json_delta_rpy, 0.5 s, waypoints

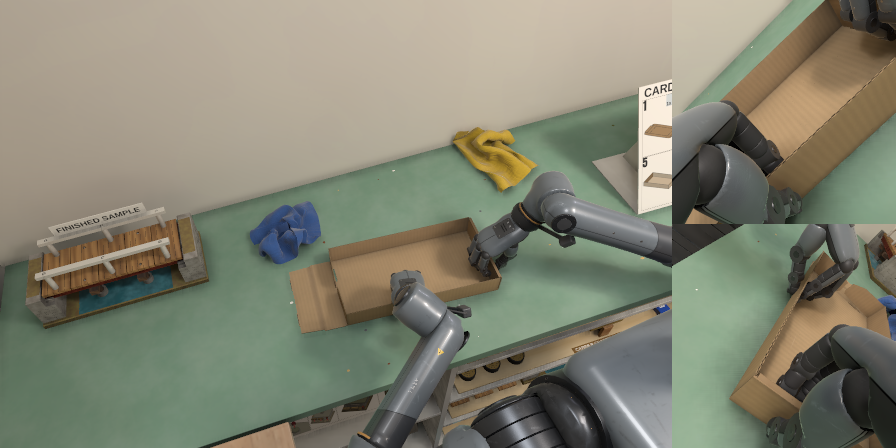R 467 -50 26, 0 -1 -100, 18 98 -1, 5, tips 16 38 122, 25 59 123, 6 59 123, -14 59 119. L 461 151 20, 6 -2 -100, -95 31 -6, 0, tips 17 -39 123, 24 -51 125, 6 -50 123, -13 -47 120. Camera -50 464 1027, 60 -19 -77, -38 -92 -7

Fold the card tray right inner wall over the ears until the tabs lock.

{"right": {"position": {"x": 1.9, "y": -1.8, "z": -8.3}, "rotation": {"roll": 4.2, "pitch": -0.2, "yaw": 0.1}, "grip": 0.00, "thumb": {"thumb_x": 2.0, "thumb_y": 11.3, "thumb_z": -3.2}, "index": {"index_x": 0.0, "index_y": -4.8, "index_z": -1.2}, "middle": {"middle_x": 0.0, "middle_y": -1.6, "middle_z": 0.2}, "ring": {"ring_x": -0.1, "ring_y": 0.6, "ring_z": 1.4}}, "left": {"position": {"x": -0.2, "y": 1.0, "z": -11.1}, "rotation": {"roll": 0.2, "pitch": 0.8, "yaw": 0.2}, "thumb": {"thumb_x": 5.2, "thumb_y": -35.7, "thumb_z": -19.9}, "index": {"index_x": -2.0, "index_y": 25.3, "index_z": -13.1}, "middle": {"middle_x": 0.0, "middle_y": 6.9, "middle_z": -3.7}, "ring": {"ring_x": -0.1, "ring_y": 5.3, "ring_z": -2.6}}}
